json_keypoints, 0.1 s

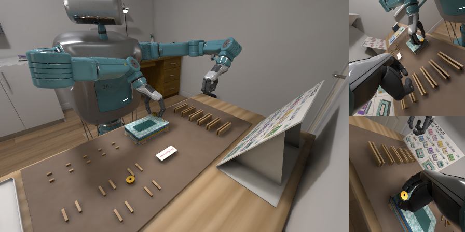R 429 47 862, 0 -1 -100, 91 41 -1, 34, tips 15 22 124, 24 71 126, 7 71 125. L 572 257 942, 0 0 -100, -1 100 0, 2, tips 18 -35 106, 18 -59 108, 6 -44 74. Base. Camera 932 -350 1230, -59 62 -52, 71 70 4
{"right": {"points": [428.9, 47.6, 982.1, 404.2, 35.7, 862.2, 453.0, 57.6, 861.9], "thumb": [14.8, 22.3, 124.1], "index": [24.2, 70.8, 125.6], "middle": [6.7, 71.0, 125.3]}, "left": {"points": [571.3, 256.7, 1062.3, 571.7, 267.8, 942.3, 571.9, 246.0, 942.3], "thumb": [17.7, -34.7, 105.9], "index": [18.3, -59.5, 107.7], "middle": [6.4, -43.6, 74.1]}, "base": [0.0, 0.0, 0.000]}

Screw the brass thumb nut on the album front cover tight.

{"right": {"points": [429.8, 47.5, 980.9, 412.4, 25.9, 861.1, 446.2, 67.6, 860.7], "thumb": [14.8, 22.5, 124.1], "index": [24.2, 71.5, 125.6], "middle": [6.7, 71.7, 125.3]}, "left": {"points": [571.5, 257.1, 1061.8, 571.9, 268.3, 941.9, 572.1, 246.4, 941.8], "thumb": [17.6, -34.6, 105.9], "index": [18.2, -59.7, 107.8], "middle": [5.8, -43.6, 74.4]}}
